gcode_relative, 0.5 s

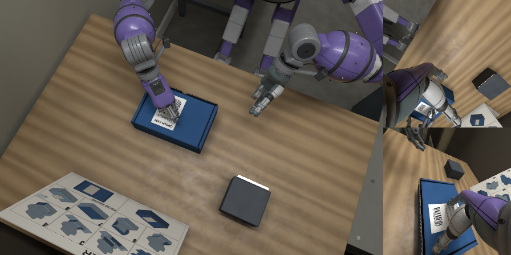R 550 -166 897, -8 -8 -99, 61 78 -11, 96, tips 15 -12 123, 24 105 125, 10 115 124, -10 40 66. L 514 104 989, 89 -29 -36, 36 -3 93, 96, tips 15 12 123, 23 -104 125, 6 -106 126, -10 -40 66. Base. Camera 850 54 1792, -27 -12 -96, -38 92 -1

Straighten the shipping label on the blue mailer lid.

T1 G91 G1 X20.4 Y-2.7 Z0.1
T1 M100 (middle) -4.3 -8.2 1.7
